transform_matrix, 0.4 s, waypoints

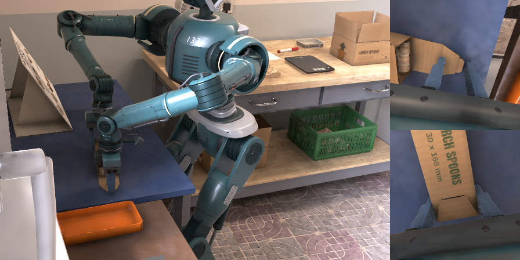R 387 -42 25, 11 23 -97, 90 -43 0, 61. L 480 152 17, -1 -2 -100, 44 90 -2, 34. Base. Camera 1181 1336 888, -58 -68 -44, -78 63 6
right matrix: 0.412 0.905 0.110 0.387 0.874 -0.426 0.234 -0.042 0.258 0.000 -0.966 0.025; gripper: 0.061
left matrix: -0.899 0.437 -0.006 0.480 0.437 0.899 -0.015 0.152 -0.001 -0.017 -1.000 0.017; gripper: 0.034
base: 0.000 0.000 0.000

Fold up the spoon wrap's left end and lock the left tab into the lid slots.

right matrix: 0.411 0.905 0.111 0.387 0.874 -0.426 0.234 -0.042 0.259 0.000 -0.966 0.025; gripper: 0.053
left matrix: -0.899 0.438 -0.022 0.480 0.438 0.898 -0.040 0.155 0.003 -0.046 -0.999 0.011
